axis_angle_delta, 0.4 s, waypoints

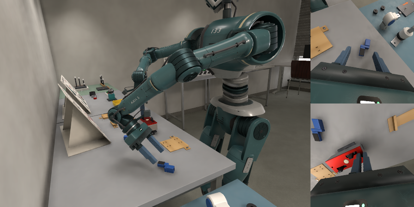R 424 -165 81, -2 -2 -100, -2 -100 2, 7. L 448 208 50, -56 42 -71, 60 80 0, 66. Base. Camera 584 782 421, -23 -93 -28, -96 26 -7

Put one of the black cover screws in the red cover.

right position: -0.1 0.0 -0.1; rotation: -0.02 -0.02 -1.00 54.8; gripper: 0.0
left position: 0.0 0.0 0.0
base: 0.0 0.0 0.0
